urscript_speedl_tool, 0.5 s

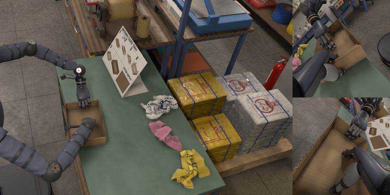R -193 1415 1063, 0 100 4, -15 -4 99, 96, tips 15 -14 121, 21 106 124, 4 107 125, -13 107 122, -28 105 102. L -251 1411 1257, 2 100 -8, -27 8 96, 4, tips 16 -46 122, 22 -64 124, 4 -65 123, -12 -66 121, -27 -69 109. Base. Camera 2270, 8 72 69, 99 -11 0

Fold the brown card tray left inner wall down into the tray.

speedl(in_tool([0.000, 0.000, 0.000, 0.00, 0.00, 0.00]), a=5) # right
rq_move(16) # right
set_thumb([0.000, 0.000, 0.000]) # right
set_index([0.000, 0.000, 0.000]) # right
set_middle([0.000, 0.000, 0.000]) # right
set_ring([0.000, 0.000, 0.000]) # right
set_little([0.000, 0.000, 0.000]) # right
speedl(in_tool([0.000, 0.002, 0.000, 0.20, 0.00, 0.00]), a=5) # left
rq_move(254) # left
set_thumb([0.000, 0.004, 0.005]) # left
set_index([0.000, 0.000, 0.000]) # left
set_middle([0.000, 0.000, 0.000]) # left
set_ring([0.001, 0.005, -0.002]) # left
set_little([0.000, 0.005, 0.000]) # left
set_base([0.000, 0.000, 0.000])
